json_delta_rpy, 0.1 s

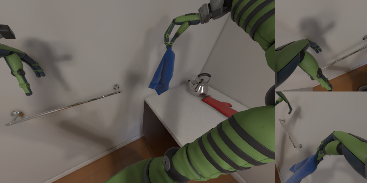R 438 -410 1430, 30 20 -93, 76 54 36, 0, tips 15 31 146, 24 43 144, 8 44 145. L 490 193 1353, 0 0 -100, -100 0 0, 118, tips 15 27 141, 23 -110 144, 6 -110 144. Camera 47 -37 1557, 68 -33 -65, -44 -90 0

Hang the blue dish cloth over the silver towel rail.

{"right": {"position": {"x": 0.1, "y": 0.8, "z": 0.8}}}
